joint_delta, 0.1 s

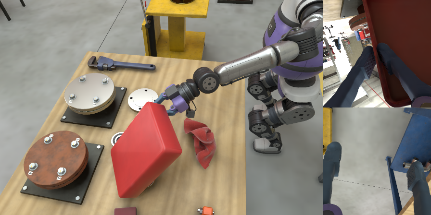R joints 119 9 -91 81 -62 98 -107, 445 6 200, 0 0 -100, 0 100 0, 100. L joints -48 120 20 49 -78 14 -157, 630 806 182, 78 50 -37, -53 85 4, 2. Torso joints 160. Camera 455 1271 809, 17 -62 -77, -98 -20 -6

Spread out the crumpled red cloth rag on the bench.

R501501501501500500500500 L576514379566415466638498
